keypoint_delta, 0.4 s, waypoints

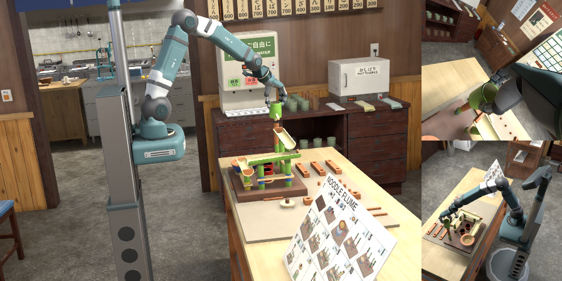R 254 407 1973, -1 100 5, 89 -1 45, 46, tips 16 16 124, 24 76 125, 7 77 125. Base. Camera 736, -2 27 96, 100 8 0

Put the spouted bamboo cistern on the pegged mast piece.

R501511501515500499487500489t501517497i499491499m500492498 B500500500
